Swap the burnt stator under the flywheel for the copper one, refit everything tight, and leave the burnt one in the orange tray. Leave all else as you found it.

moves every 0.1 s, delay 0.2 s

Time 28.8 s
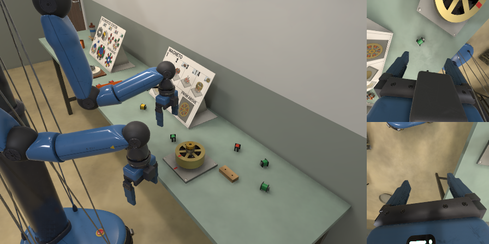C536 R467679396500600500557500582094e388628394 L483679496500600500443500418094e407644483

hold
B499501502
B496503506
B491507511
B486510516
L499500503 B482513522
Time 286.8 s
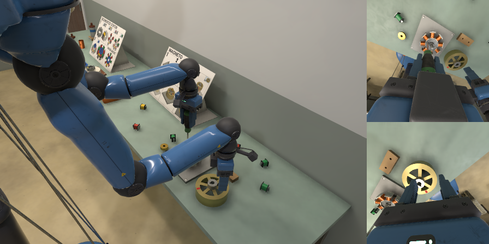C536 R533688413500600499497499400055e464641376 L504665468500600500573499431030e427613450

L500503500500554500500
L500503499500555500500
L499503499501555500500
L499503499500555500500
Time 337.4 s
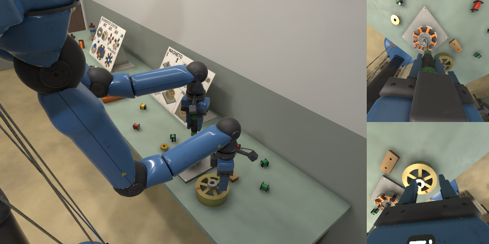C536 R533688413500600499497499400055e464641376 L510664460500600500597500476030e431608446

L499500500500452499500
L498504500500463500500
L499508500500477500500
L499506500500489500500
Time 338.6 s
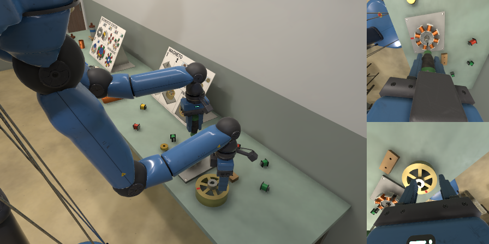C536 R533688413500600499497499400055e464641376 L510665460500600500598500521030e431608446

L500504499500555500500
L500504499500555500500
L500504499500555501500
L500504498500555500500
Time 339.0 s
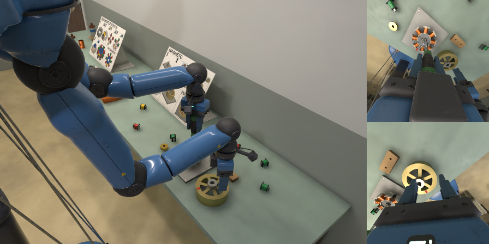C536 R533688413500600499497499400055e464641376 L510665460500600500582500443030e431608446

L499504498500555500500
L499504499500555500500
L499504499500555500500
L498504499500555500500
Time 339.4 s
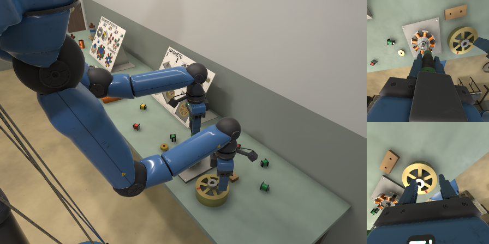C536 R533688413500600499497499400055e464641376 L510665459500600500514500401030e431608446

L498504499501555500500
L498504500500555500500
L499504500500555500500
L498504500500555500500
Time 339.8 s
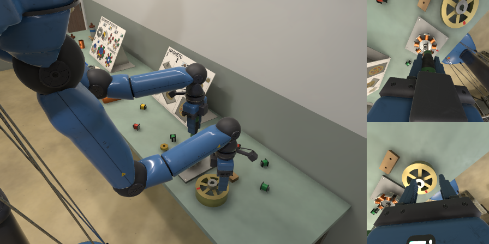C536 R533688413500600499497499400055e464641376 L510665459500600500437500422030e431609446

L498504500501555500500
L498504501500555500500
L499504501500555500500
L499504501500555500500
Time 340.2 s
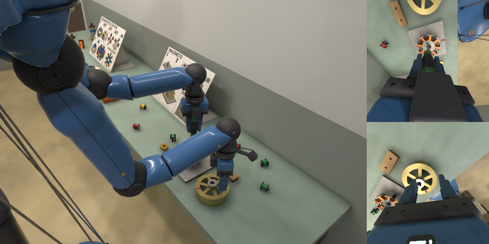C536 R533688413500600499497499400055e464641376 L509665459500600500400500493030e431609446

L499504501500555500500
L499504501500555500500
L499503501500550500500
L499499501500524500500
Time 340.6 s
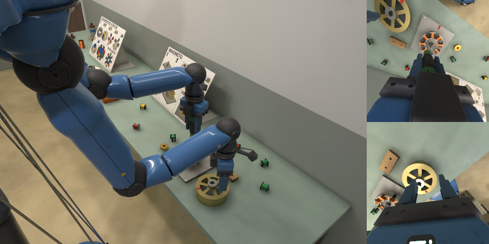C536 R533688413500600499497499400055e464641376 L509665459500600500427500568030e430609446

L499495500500495500500
L500495499500472500500
L500497498500457500500
L500499498500450500500
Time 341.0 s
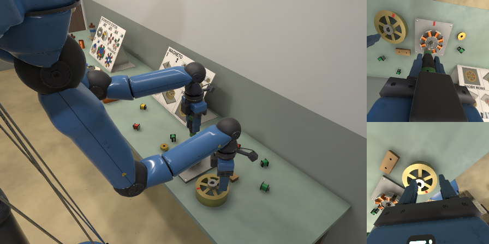C536 R533688413500600499497499400055e464641376 L509664460500600500441500581030e430610446

L500499499500449500500
L501500499500450500500
L501500499500450500500
L501499499500450500500
